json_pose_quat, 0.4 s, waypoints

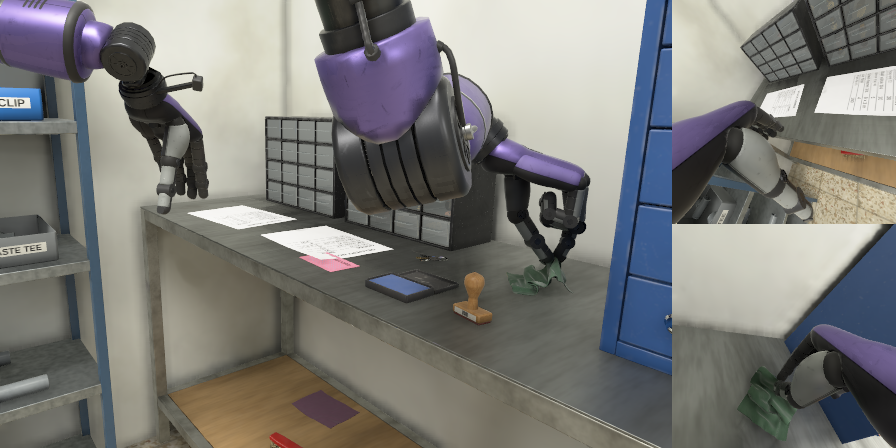R 639 -809 947, -1 -20 -98, 0 -98 20, 0, tips 27 71 215, 29 95 217, 12 79 110, -18 75 98, -39 73 89. L 764 -25 1008, 0 0 -100, -100 0 0, 168, tips 26 19 216, 37 -182 218, 7 -183 219, -22 -184 213, -49 -181 180. Camera -349 -502 1207, 97 11 -22, 11 -99 1
{"right": {"position": [0.639, -0.809, 0.947], "rotation": [0.103, 0.995, -0.001, -0.006], "gripper": 0.000, "thumb": [0.027, 0.071, 0.215], "index": [0.029, 0.095, 0.217], "middle": [0.012, 0.079, 0.110], "ring": [-0.018, 0.075, 0.098], "little": [-0.039, 0.073, 0.089]}, "left": {"position": [0.764, -0.025, 1.008], "rotation": [0.000, 0.707, -0.707, 0.001], "gripper": 0.168, "thumb": [0.026, 0.019, 0.216], "index": [0.037, -0.182, 0.218], "middle": [0.007, -0.183, 0.219], "ring": [-0.022, -0.184, 0.213], "little": [-0.049, -0.181, 0.180]}}

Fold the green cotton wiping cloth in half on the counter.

{"right": {"position": [0.638, -0.825, 0.922], "rotation": [0.059, 0.998, 0.001, 0.002], "thumb": [0.028, 0.085, 0.210], "index": [0.031, 0.082, 0.212], "middle": [0.011, 0.079, 0.110], "little": [-0.037, 0.072, 0.090]}, "left": {"rotation": [0.000, 0.707, -0.707, 0.000]}}
